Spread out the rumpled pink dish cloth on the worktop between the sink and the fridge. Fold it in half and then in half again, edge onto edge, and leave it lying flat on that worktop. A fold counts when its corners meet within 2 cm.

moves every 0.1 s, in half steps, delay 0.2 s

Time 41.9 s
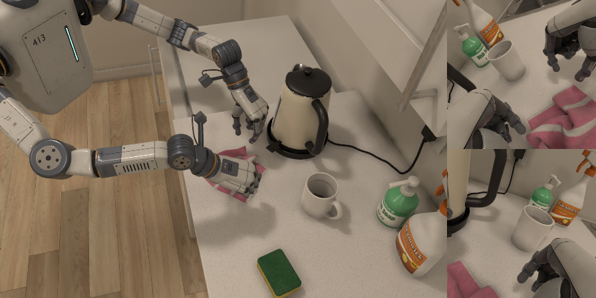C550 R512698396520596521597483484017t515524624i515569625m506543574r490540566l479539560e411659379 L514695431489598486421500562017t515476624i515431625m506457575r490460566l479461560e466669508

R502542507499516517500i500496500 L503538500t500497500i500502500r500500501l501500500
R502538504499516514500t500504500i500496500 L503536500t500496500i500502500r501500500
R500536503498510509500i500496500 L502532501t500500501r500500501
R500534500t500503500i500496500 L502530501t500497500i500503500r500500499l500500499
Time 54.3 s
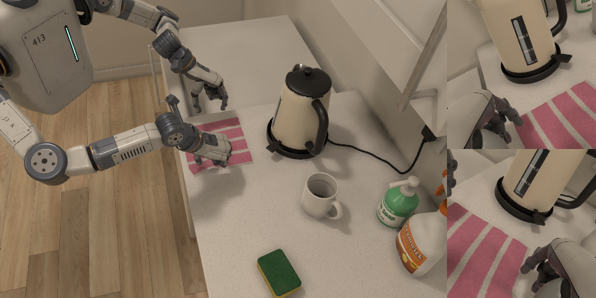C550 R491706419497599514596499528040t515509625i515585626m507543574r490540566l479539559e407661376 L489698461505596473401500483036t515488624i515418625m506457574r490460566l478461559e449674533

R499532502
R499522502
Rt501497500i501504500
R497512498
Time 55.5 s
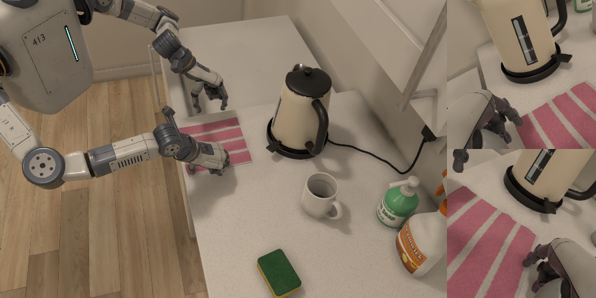C550 R489713418496599513596500529057t516498624i515597625m507543574r490540566l479539559e406663376 L489698461505596473401500483036t515488624i515418625m506457574r490460566l478461559e449674533

R494506498i499500500
R497490498t499504501i500496501
R500472497t500510502i500490502m500500497r500500498l500500498
R509462504500502500500t500513502i500489502r500500497
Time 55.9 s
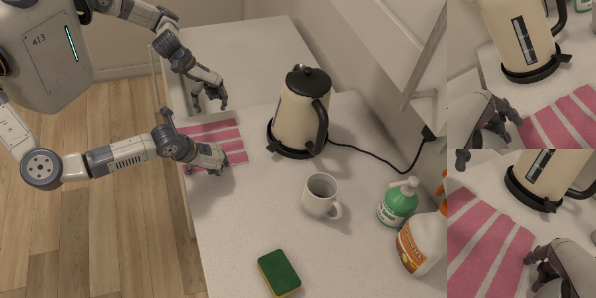C550 R488713418496599513596500529062t515494624i515600625m507543574r490540566l479539559e405663375 L489698461505596473401500483036t515488624i515418625m506457574r490460566l478461559e449674533

R518466509502504501500m500500497l501500497
R529478515503506500500t500499499i500502499m500500502r500500502l500500502
R534486518503508500500t500504498i500497498
R535488520502508501500t500505499i500496499e530478523
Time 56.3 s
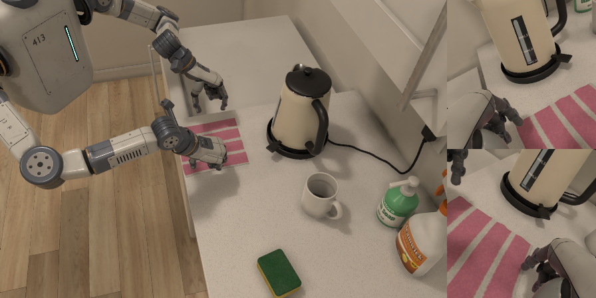C550 R490706419496599514596500527045t515506626i515589627m507543571r490540563l479539557e409659377 L489698461505596473401500483036t515488624i515418625m506457574r490460566l478461559e449674533

R533488515500506500500t500507499i500492499e530474520
R521492509i500496500
Rt500502500i500496500
R500500500t500502500
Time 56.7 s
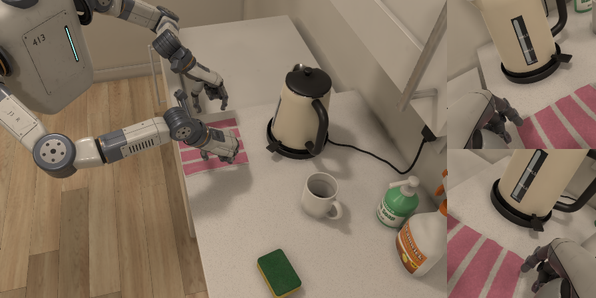C550 R498703423496599515597500522038t515511624i515585626m507543574r490541566l478539560e414656381 L489698461505596473401500483036t515488624i515418625m506457574r490460566l478461559e449674533

Rt500506500i501493500m500500498r500500498l501500498
R498504499t500502500i500498500m499500500r499500500l501500500 L498504499
R488520493t500499500i500500499 L488530493500496500500
R478536486500498500500m500500501r500500501 L478558486500490500500
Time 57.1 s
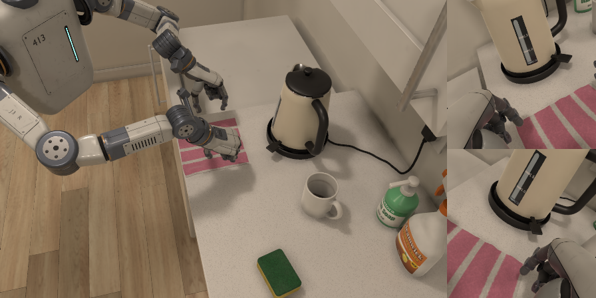C550 R498703423496599515597500522031t515515624i515579626m507543573r490541565l479539559e414656381 L489698461505596473401500483036t515488624i515418625m506457574r490460566l478461559e449674533

R483538489i500502500 L481560488
R495532496500498500500 L490546493500496500500
R499528502 L497538498
R499524502 L500532500
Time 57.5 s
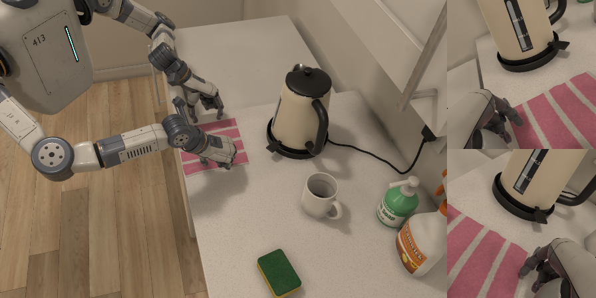C550 R495710421496599515597500523035t515513624i515581625m506543574r490540566l479539560e411659379 L486709459506596474402500479036t515488624i515418625m506457574r490460566l478461559e444680531

R500516500 L500518500
L500508500
R498514499 Lt499500501
hold
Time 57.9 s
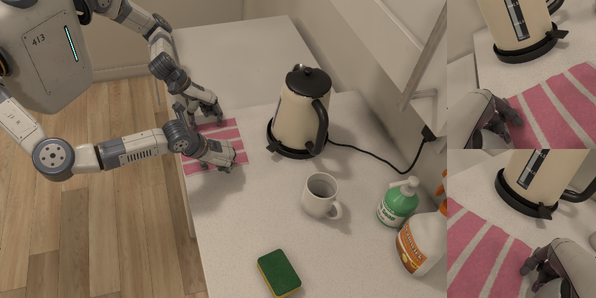C550 R495712421497599515597499524035t515512624i515581625m506543574r490540566l479539560e411660380 L486714458506596473402500478036t516488624i515418625m506457574r490460566l478461559e442680532

Rt500506500i500495500 Lt499495501i500505500
R498512499
R498510499 Li500505500
Ri500495500 Li500505500
Rt500504500i500495500 Li500505500
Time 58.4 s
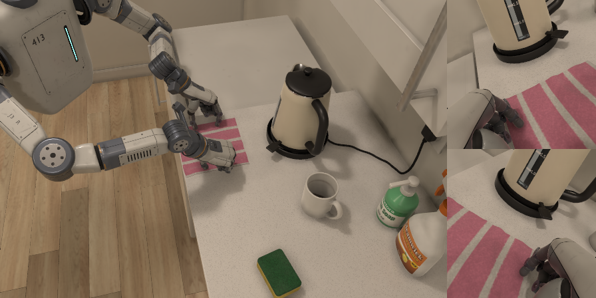C550 R495712421497599515597499524032t515514624i515579625m506543574r490540566l479539560e411660380 L486713458506596473402500478032t515487625i515423625m506457574r490460566l478461559e443680532

Rt500504500 Li500505500
Rt500499500i500495500 Lt500500499i500505500
Ri500495500 Li500505500
Ri500495500 Li500505500
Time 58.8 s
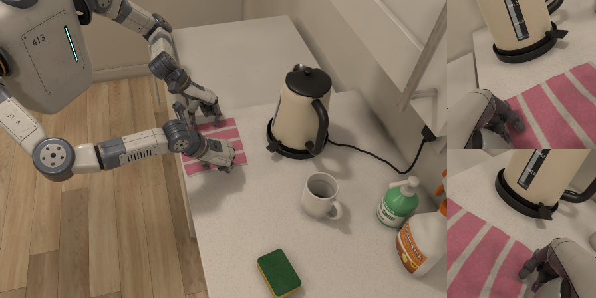C550 R495712421497599515597499524027t516517624i515575625m506543574r490540566l479539560e411660380 L486713458506596473402500478030t515487625i515428625m506457574r490460566l478461559e443680532

Ri500495500 Li500505500
R497510498i500495500 Li500505500
Ri500495500 Li500506500
Ri500495500 Li500506500
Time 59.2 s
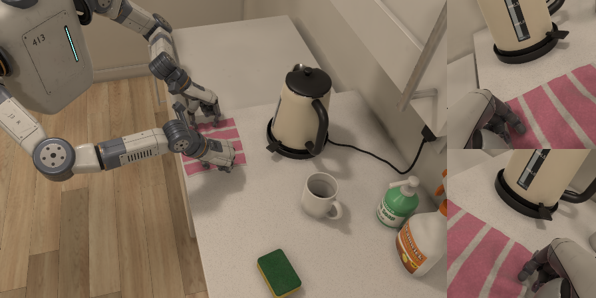C550 R495712421497599515597499524026t516516624i515571625m506543574r490540566l479539560e411660380 L486713458507596473402501478029t515488624i515431626m506457574r490460566l478461559e443680532

Ri500495500 Li500507499
Ri500494500 Li501508499
Ri500494500 Li501508499
Ri500494500
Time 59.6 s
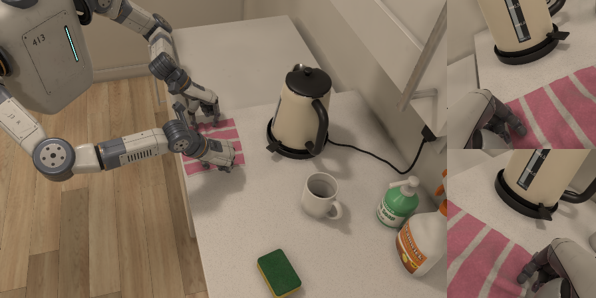C550 R495712421497599515597499524025t515516624i515567626m506543574r490540566l479539560e411660380 L486713458507596473402501478026t516487624i515436626m506457574r490460566l478461559e442680532

Ri501494500 Li500507500
Ri501493499 Li500507499
R495510496t500505500l500500499 L496508499i501508499
R497508498t500510499i501492497m500500497r500500497l500500497 Li501510499
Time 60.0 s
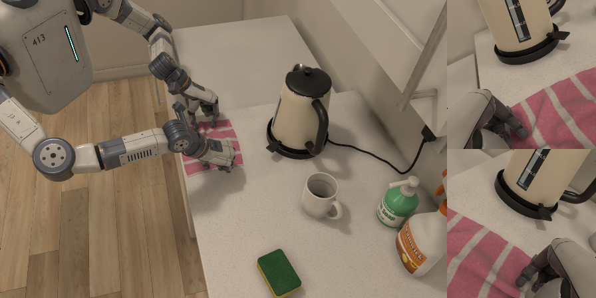C550 R495712421498599515597499524023t515515624i515563626m506543574r490540566l479539560e411660380 L486713459508596473403501478025t515487624i515439627m506457574r490460566l478461559e442680532

Rt500510499 L496506499t500495500i501505498
Ri501496498m500500497r500500497 Lt500490500i501508497m500500498r500500498l501499498
Ri500498500m500500497r500500497l500500498 Lt500489499i501507497m500500497r500500497
R500504500t499504500m500500497l501500498 Lm500500497l501500497
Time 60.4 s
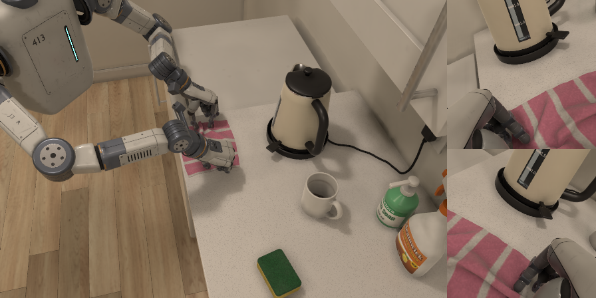C550 R495712421496599515597500524011t516523624i517553623m506544571r490540564l479539557e411660380 L486714458507596473402500478018t516485624i517448625m506457574r490460566l478461559e442680531

Ri500499500m500500497r500500497l501501498 L502506501500500500500i500503500m500500497r500500497l500500497
Rt499504500i500497500m500500497r500500497l500501498 Lt499496500i500502500m500500497r500500497
Rt500504500m500500497l500500498 Li500502500m500500497l500500498
Ri500497500m500500497r500501498l500500498 Lt499496500i501503499m500500497r500500497l500499498
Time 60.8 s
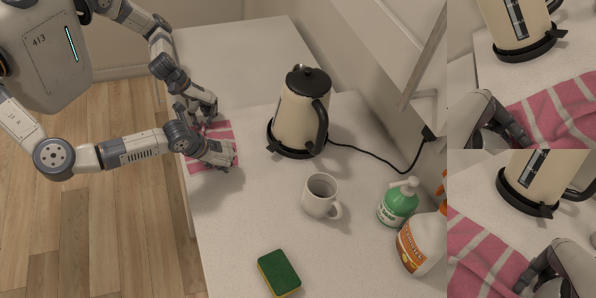C550 R495712421496599515597500524007t516526623i517552623m507544568r490540561l479540555e411660380 L486714458506596473402500478007t517476623i517453624m506456570r490460562l479461556e442680532

Rt500504500i501497500m500501498l500501498 L502504501t499495500m500500497r500499498
Rt500504500i501497500 Li500503499m500500497l500499498
Rt500504499i501497499r499501499 Lt499496500r499499499
Rt499505499i500496499 Lt499496499i500502499m500499498r499499499l500499499
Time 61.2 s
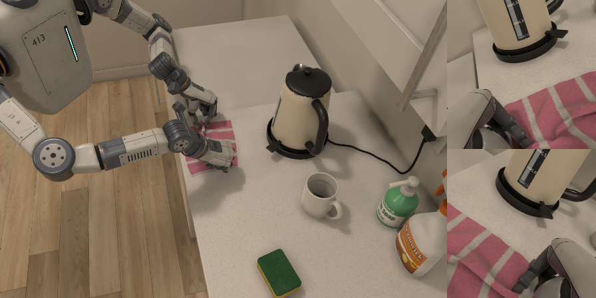C550 R495712421496599515597500524002t516529624i517549624m507544565r491541558l479541552e411660380 L486714458506596473402500478003t517474624i518456623m506456567r490459559l479460554e442680532

Rt500505499i500496499 Lt499495499i501502499
Lr500499499
Rt500505499i501496499
hold
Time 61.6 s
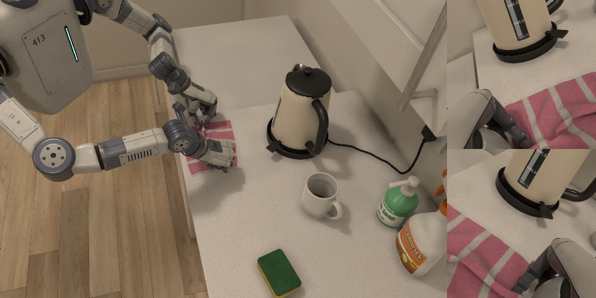C550 R495712421496599515597500524001t516530624i517548624m507545565r490542557l478541552e411660380 L486714458506596473402500478002t517473624i519457623m506455564r490458558l478459552e442680532

Ri501495499
Rt500505499
hold
Rt500508499i500495498
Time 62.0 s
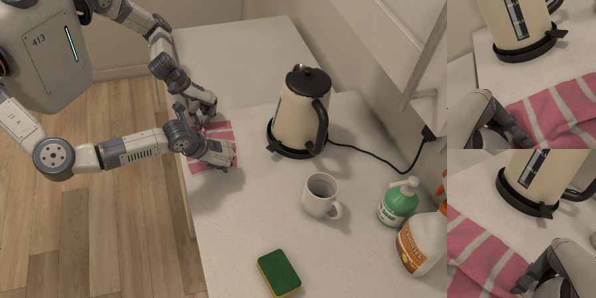C550 R495712421496599515597500524000t516530624i518546624m507545565r490542557l478541552e411660380 L486714458506596473402500478002t517473624i519457623m506455564r490458558l478459552e442680532

hold
R501500498i501495498 L503498502
R504482498502502501500i501494498 L508480503500500500500e512488504
R508464499504504501500 L515460504498502499500t499497500
R517452501504506501500t500505499i500496499m500500501r500500501l500500501 L525450504497504498500t499500500i499500500m500500501
R527450501503508500500m500500502l500499502 L536452505497506500500m500500502r500500501l501501501
